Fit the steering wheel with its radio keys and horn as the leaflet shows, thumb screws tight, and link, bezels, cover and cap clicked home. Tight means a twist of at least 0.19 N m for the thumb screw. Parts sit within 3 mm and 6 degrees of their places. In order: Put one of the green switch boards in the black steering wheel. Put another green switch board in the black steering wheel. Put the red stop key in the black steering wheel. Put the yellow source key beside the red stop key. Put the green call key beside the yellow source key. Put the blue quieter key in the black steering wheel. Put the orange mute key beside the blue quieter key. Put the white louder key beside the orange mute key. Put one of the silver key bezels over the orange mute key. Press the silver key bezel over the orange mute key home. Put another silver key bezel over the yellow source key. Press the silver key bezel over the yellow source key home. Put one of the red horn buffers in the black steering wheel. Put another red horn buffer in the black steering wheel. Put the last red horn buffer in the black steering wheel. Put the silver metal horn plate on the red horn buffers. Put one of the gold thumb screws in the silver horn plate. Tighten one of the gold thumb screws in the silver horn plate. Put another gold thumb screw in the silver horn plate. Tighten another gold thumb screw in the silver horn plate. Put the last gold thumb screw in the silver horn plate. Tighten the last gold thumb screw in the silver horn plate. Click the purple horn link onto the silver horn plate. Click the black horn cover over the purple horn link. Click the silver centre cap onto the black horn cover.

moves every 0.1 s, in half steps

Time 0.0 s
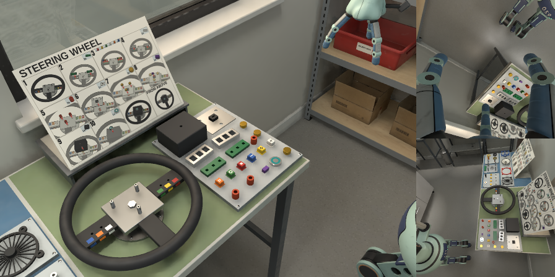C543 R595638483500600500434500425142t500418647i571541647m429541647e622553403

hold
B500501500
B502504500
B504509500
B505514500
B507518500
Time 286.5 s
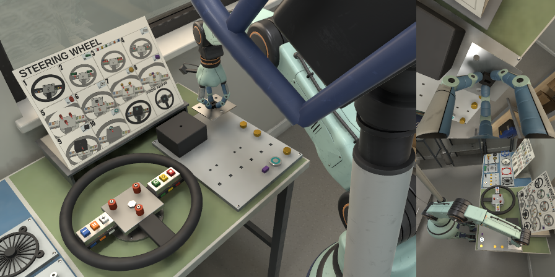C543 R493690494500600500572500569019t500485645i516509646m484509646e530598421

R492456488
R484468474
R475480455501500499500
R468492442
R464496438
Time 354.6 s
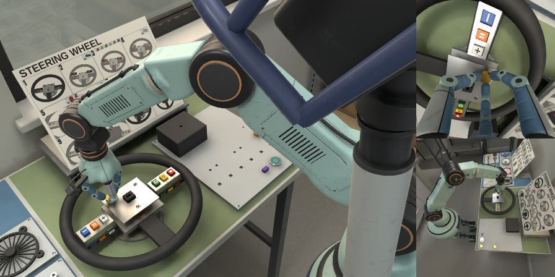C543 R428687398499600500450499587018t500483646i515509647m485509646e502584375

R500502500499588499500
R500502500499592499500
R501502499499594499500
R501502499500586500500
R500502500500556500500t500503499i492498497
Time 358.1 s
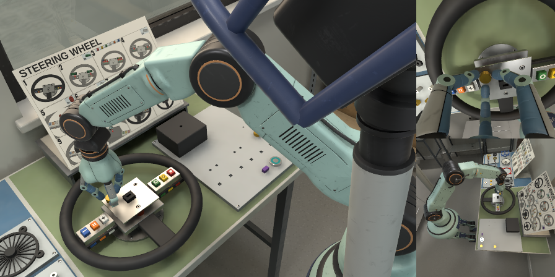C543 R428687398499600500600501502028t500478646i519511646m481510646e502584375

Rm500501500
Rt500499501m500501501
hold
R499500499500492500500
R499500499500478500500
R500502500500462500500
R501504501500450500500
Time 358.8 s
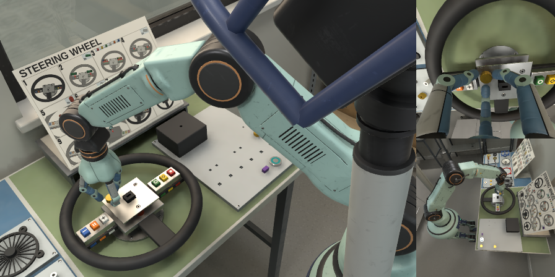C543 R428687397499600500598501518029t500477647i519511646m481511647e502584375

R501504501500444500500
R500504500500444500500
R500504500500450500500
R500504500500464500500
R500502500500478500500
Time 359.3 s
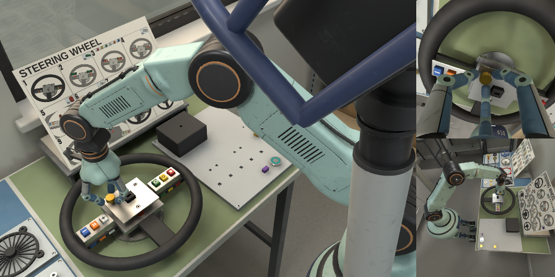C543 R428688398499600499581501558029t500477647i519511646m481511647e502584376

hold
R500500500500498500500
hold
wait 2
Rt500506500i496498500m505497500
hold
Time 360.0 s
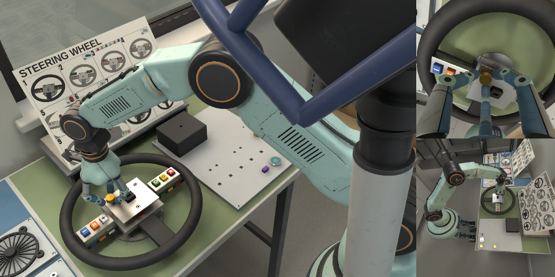C543 R428688398499600499577501563025t500480647i518511647m483510647e502584376

Rt500506500i496497500m505497500
Rt500501499i496497500m505497499
Rt500504498i497498498m505497497
Rt500510495i489494494m512493493
Rt500517492i482490489m519489488
Rt500518491i481489488m520488487
Rt500517492
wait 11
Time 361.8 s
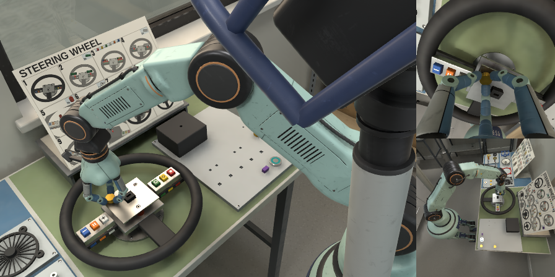C543 R428689398499600499577501563018t500483646i515509646m486509646e502584376

R500498500500516500500
R500498500500528500500
R501498501500520500500
hold
hold
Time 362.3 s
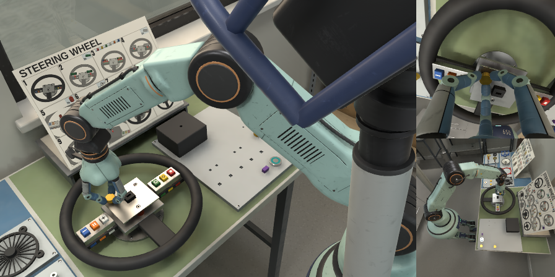C543 R428689398499600499585501552018t500483646i515509646m486509646e502584376

R499498501500516500500
R499498501500530500500
R500498500500522500500
hold
hold
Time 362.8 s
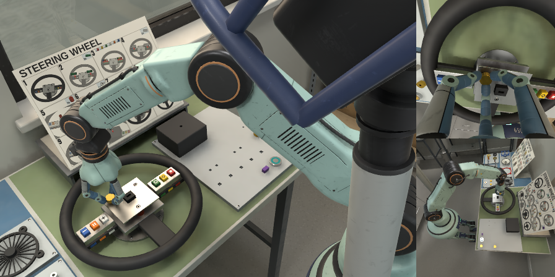C543 R428689397499600499592501540018t500483646i515509646m486509646e502584376

R500498503500516500500
R500498503500530500500
R500498500500534500500
R500498500500536500500i482488489
R501498501500536500500
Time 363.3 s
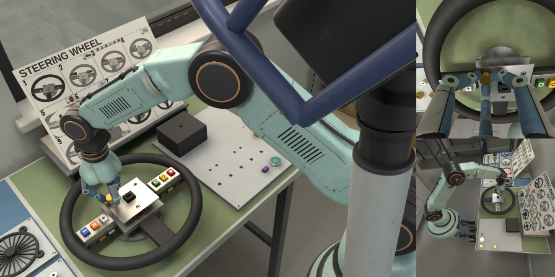C543 R428689397499600499599501513018t500483646i515509646m486509646e502584376

R501498501500534500500
R501498501500520500500
R501498501500508500500
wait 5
Rt500508496i490494495m510494495
Rt500501500i499500500m501500500
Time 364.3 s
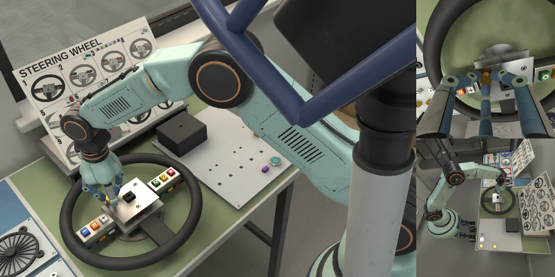C543 R428689397498600500600502500018t500483646i515509646m486509646e502584376

Rt500498500i502501500m498501500
Rt500497500i503502500m497502500
hold
hold
Ri500500499
R499500499t500499500i500499500m499500500
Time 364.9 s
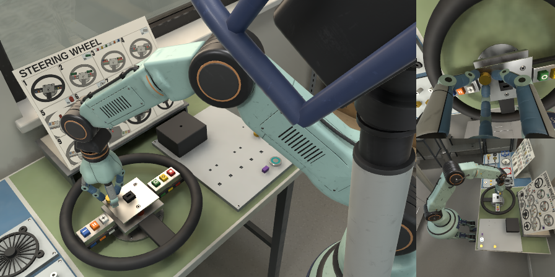C543 R428688398498600500600502500026t500479647i518511646m482511647e502584376

Ri501500501
Ri501500501
hold
hold
Rm499500500
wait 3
R500496500
R500490500500498500500
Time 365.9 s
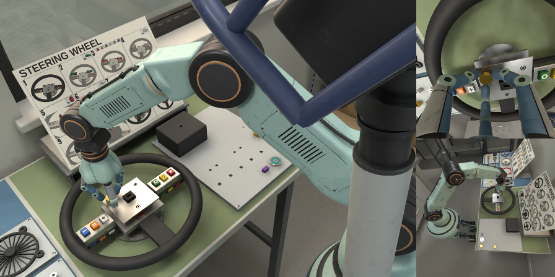C543 R428688398499600500600501500027t500478647i519511647m481511647e502584376

R500488500500488500500
R500488500500472500500
R500492500501454499500
R500498500501436499500
R500500500500418500500
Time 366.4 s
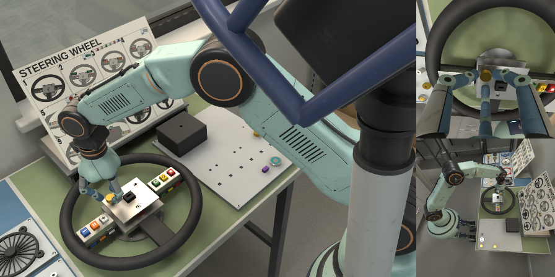C543 R428686398499600500594501533027t500478647i519511647m481511647e503583375

R500500500500406500500
R500500500501398501500
R500500500501398501500
R500500500501398501500
R500500500501400499500
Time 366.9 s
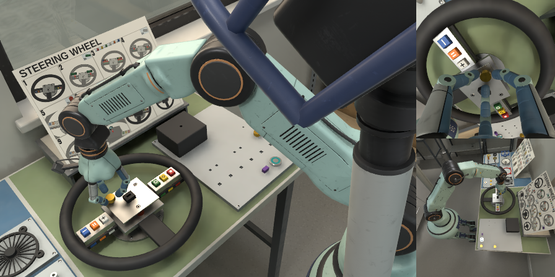C543 R428686398499600500522500598027t500478647i519511647m481511647e503583375

R500500500501398499500
R500500500500400500500
R500500500500400500500
R500500500501396501500
R500502500501398501500
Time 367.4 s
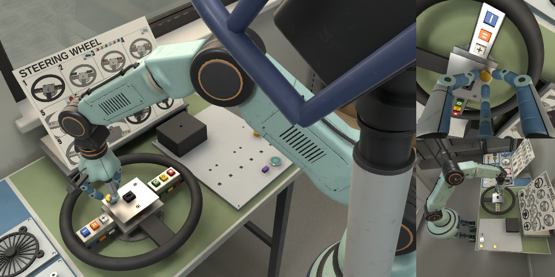C543 R428686398498600500433499574027t500478647i519511647m481511647e503583375

R500500500501400499500
R500500500501400499500
R500500500500398500500
R500500500501400501500
R500500500501400501500
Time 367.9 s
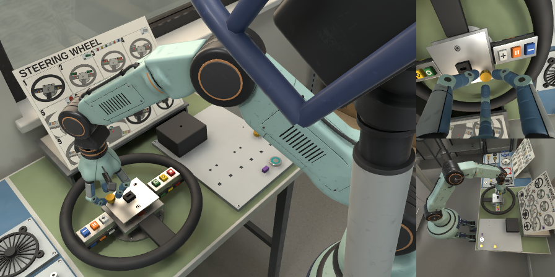C543 R428686398498600500401498490027t500478647i519511647m481511647e503583375

R500500500501398499500
R500500500501398499500
R499500499501398501500
R500500500501398501500
R500500500501398499500
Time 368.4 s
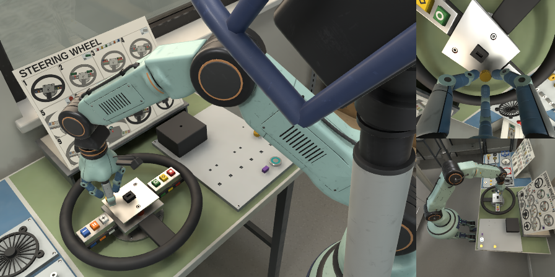C543 R428686398499600500451499413027t500478647i519511647m481511647e503583375

R500500500501400499500
R500500500501400501500
R500500500501400501500
R500500500501398501500
R500500500501398499500
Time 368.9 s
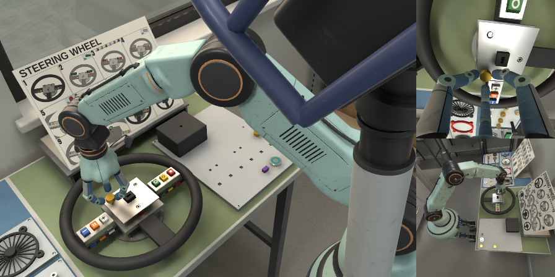C543 R428686397498600500533500406027t500478647i519511647m481511647e503583375

R500500500501412499500
R500500500500426500500
R500500500501446501500
R500500500501464501500
R500502500500482500500
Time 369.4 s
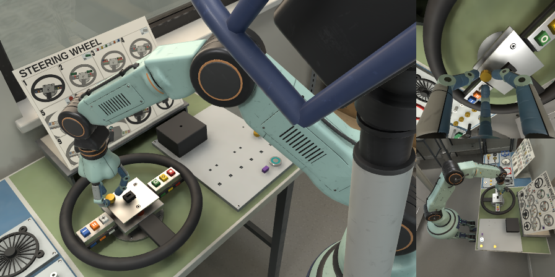C543 R428686397499600500582501442027t500478647i519511647m481511647e503583375

R500506500
R500508500
R500506500500500500500
hold
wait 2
Rt500505500i496498500m505498500
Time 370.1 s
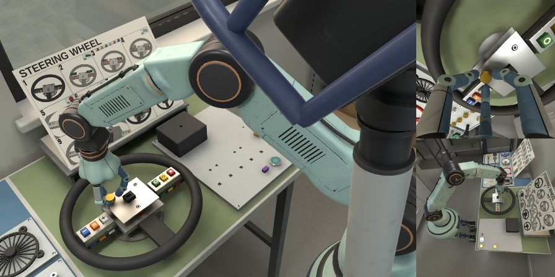C543 R428687398499600500583501444027t500478647i519511647m481511647e502584375

hold
Rt500505500i496498500m505498500
Rt500501500m501499500
Rt500504498i495497497m505497497
Rt500507496i491495495m509495495
Rt500510496i489493494m512493494
Rt500509496
hold
hold
Ri490494495
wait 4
R500502500500518500500
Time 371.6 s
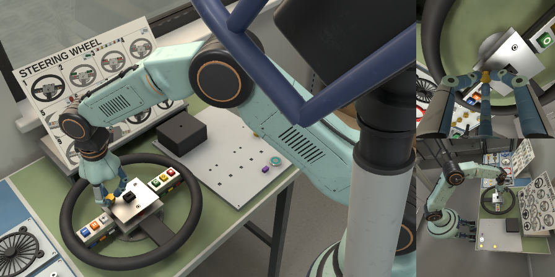C543 R428687398499600500583501444018t500483646i515508646m485509646e502584375

R500502500500538500500
R500502500500560500500
R500502500500576500500
R500502500497584500500
R500502500497584500500
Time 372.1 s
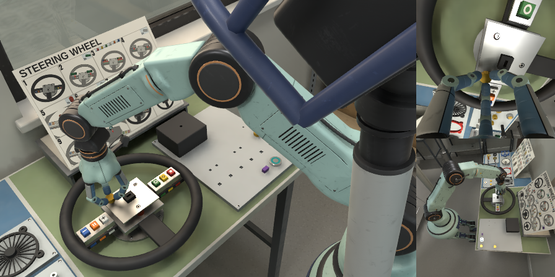C543 R428687397499600500539500408018t500483646i516508646m486509646e502584375

R500502500499586499500i489496495m510493494
R501500499500584500500
R501500499500584500500
R500502500499586499500t500507497i491497496m508494496
R500504500497586500500t500505498i494499498m504497498
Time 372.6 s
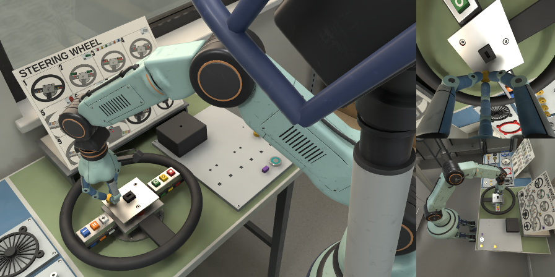C543 R428687397499600500462500408011t500488644i512506645m488507645e502584375

R500506500499584501500i496498498m504498498
R500506500499568499500i495498498m505497498
R500506500499548499500t500502499i494497497m507496497
R500506500500526500500t500503498i493497496m508496496
R500506500500510500500
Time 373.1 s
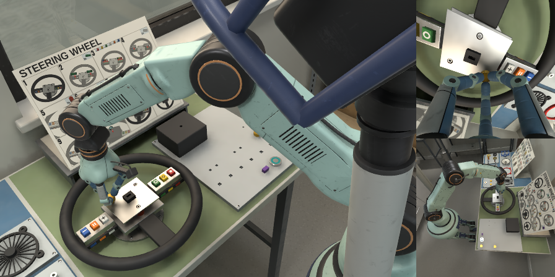C543 R428687397499600500420499440010t500488644i513506645m488507645e502584375

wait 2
Rt500503499
Rt500501500i495499498m504498498
Rt500494502i502503501m497501501
Rt500490503i506505502m493504502
Rt500489503i507506502m492505502
Rt500488503i507506502m491505502
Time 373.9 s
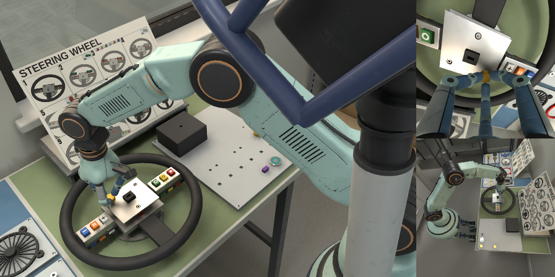C543 R428687397499600500419499442019t500485644i517509646m484509646e502584375

Rt500488504i503502501m496502501
Rt500497501
Rt500501500m501500500
Rt500503499
hold
hold
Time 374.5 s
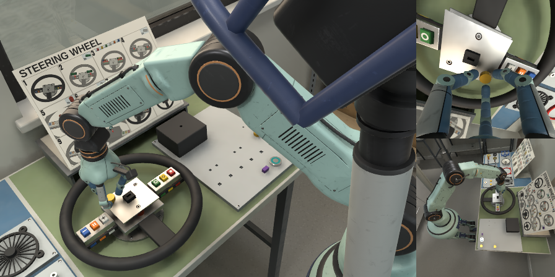C543 R428687397499600500419499441030t500477647i520512647m481512647e502584375

R500500500500476500500
R500502500500448500500
R500502500500424500500
R500502500501410501500
R500502500503408500500
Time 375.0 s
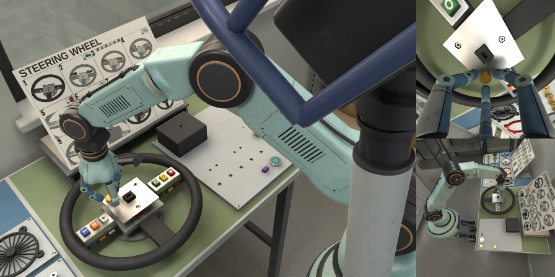C543 R428688397498600500468499405030t500477647i520511647m481512647e502584376

R500504500503412500500
R500504500500432500500
R501504499500452500500
R500502500500474500500
R500500500500490500500
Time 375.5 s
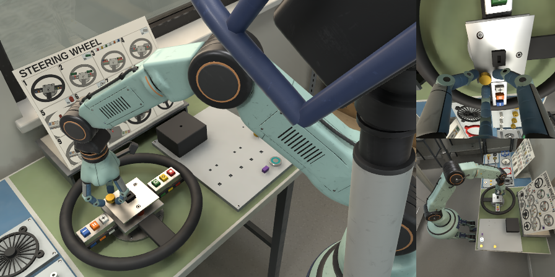C543 R428688397499600500514500401030t500477647i520511647m481512647e502584376

R500500500
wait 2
Rt500505500i495497500m504497500
hold
Rt500505500i495497500m505497500
Rt500500499i495497500m505497500
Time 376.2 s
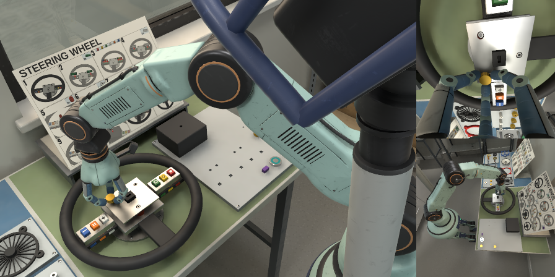C543 R428688397499600500514500401022t500481647i516509647m484510647e502584376

Rt500503499i496498498m504498498
Rt500510496i489493494m511493494
Rt500516493i482490489m518490489
Rt500517492i480488487m520488487
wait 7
R500500500500512500500
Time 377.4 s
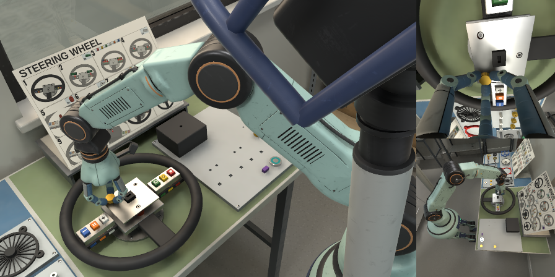C543 R428689397499600500514500401018t500482646i514508646m486509646e502584376

R500498500500524500500
R500498500500528500500
R500500500500526500500
R500500500500516500500
Ri480490488m518487488
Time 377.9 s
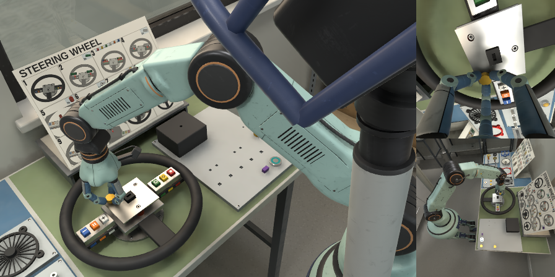C543 R428689397499600500493500400018t500482646i515507646m486509646e502584375

hold
hold
hold
R500500500500510500500
R500500500500520500500
